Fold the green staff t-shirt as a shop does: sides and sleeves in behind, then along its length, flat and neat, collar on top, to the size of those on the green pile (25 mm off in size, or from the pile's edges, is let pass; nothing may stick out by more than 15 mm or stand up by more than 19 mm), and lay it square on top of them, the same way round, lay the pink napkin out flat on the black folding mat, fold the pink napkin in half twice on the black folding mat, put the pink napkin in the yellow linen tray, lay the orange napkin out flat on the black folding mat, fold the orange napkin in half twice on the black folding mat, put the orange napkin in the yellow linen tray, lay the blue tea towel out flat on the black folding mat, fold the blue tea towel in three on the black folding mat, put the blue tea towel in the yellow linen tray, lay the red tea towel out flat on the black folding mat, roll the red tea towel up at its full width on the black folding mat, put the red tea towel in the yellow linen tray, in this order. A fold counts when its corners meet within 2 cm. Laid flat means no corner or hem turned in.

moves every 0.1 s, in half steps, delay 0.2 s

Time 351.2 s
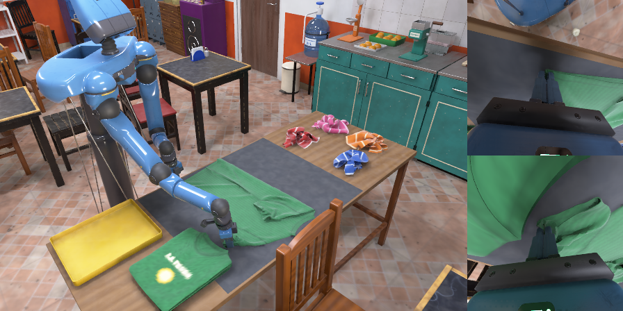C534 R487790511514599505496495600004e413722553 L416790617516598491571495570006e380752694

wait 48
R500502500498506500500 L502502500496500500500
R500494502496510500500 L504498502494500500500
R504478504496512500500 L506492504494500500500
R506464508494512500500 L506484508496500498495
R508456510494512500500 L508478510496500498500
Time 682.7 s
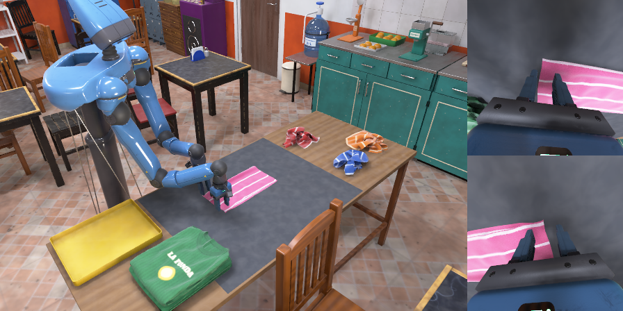C534 R477785567501600501424501435044e402751585 L455783594513598486576499565039e398744662

hold
hold
hold
R502506502 L498508502
R504514502 L498518502500500502500
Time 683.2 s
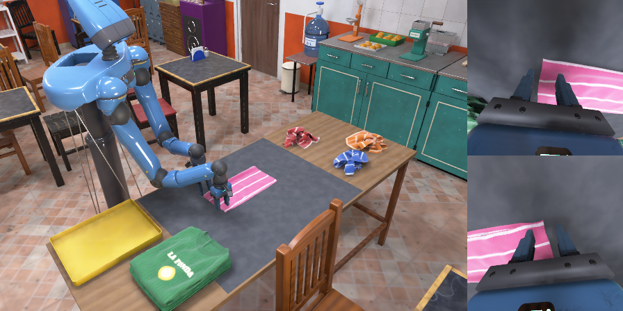C534 R477784567501600501424501435044e402751585 L455783594513598486576499565045e398744662

R506520502 L498524504502500502500
R506524502 L500524504502500502500
R504520500 L500522502
R500516500 L500518500
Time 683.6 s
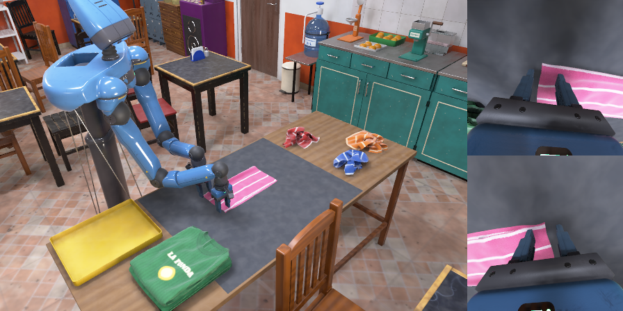C534 R478788568501600501424501435044e402751585 L455787595512598487576499565045e398744663

R498510500 L500512500
R500508500 L498508500
hold
hold
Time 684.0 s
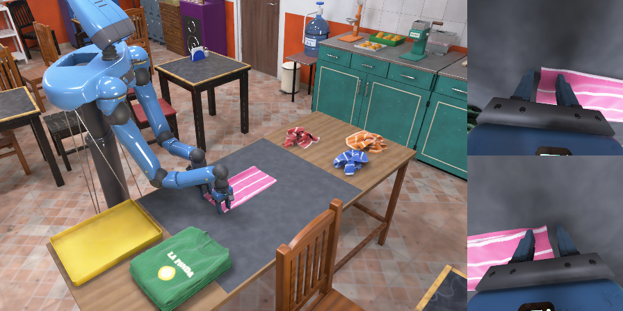C534 R478791568501600500424501435044e402751585 L455790595512598487576499565045e398744663

R500508500500500502495 L500508500500500502494
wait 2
R500506500500500500505 L500508500500500502504
hold
R498506500500500502500
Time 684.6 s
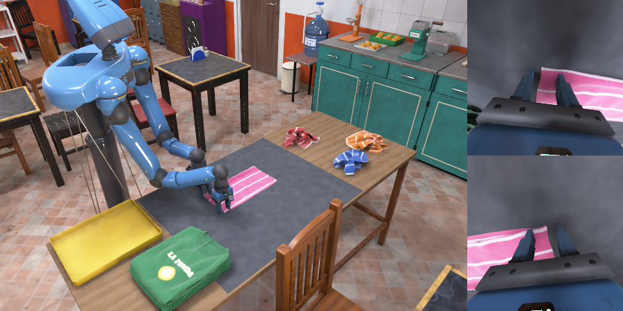C534 R478791568502600501424502435039e402751585 L455790595512598487576499565045e398744663

hold
L498508500498500502514
R500506498500500502494 L498508498498500500494
hold
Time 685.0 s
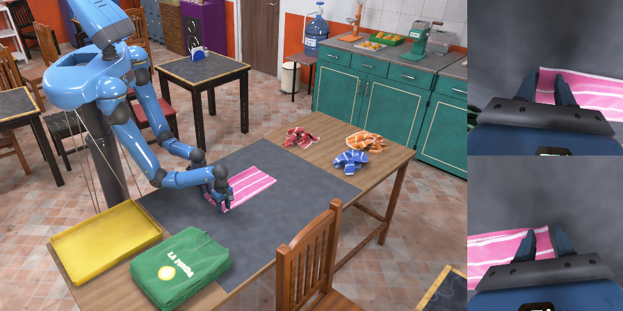C534 R478791568502600501424502435039e402751585 L455790595512599488576499565039e398744663

R498506498 L498508500500500502500
hold
hold
hold
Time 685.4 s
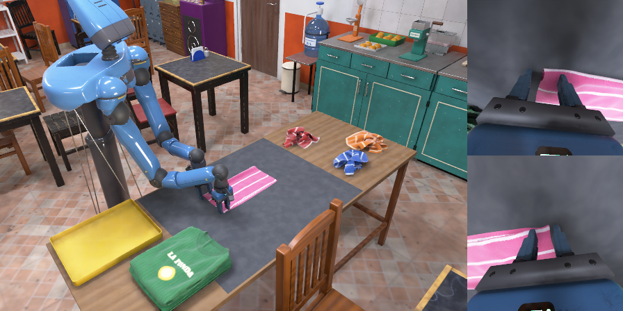C534 R478791568502600501424503435033e402751585 L455790594513598487576499565053e398744663

R498506498498500502495 L498508500500500502492
hold
hold
R500508500500500502504
